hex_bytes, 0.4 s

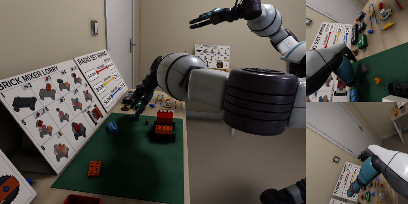R 224 -36 1108, -95 25 -17, -12 22 97, 119, tips 21 -14 152, 30 130 154, 6 130 155. L -70 362 860, -43 89 -15, 34 0 -94, 48, tips 21 -11 153, 21 -105 155, 8 -54 92. Base. Camera 414, 1 35 94, 100 -4 0

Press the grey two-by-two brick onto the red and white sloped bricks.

80080080080080080000080080080080080080080080080087280A8D880E800819AFF8007B580080085C800800800800800800800
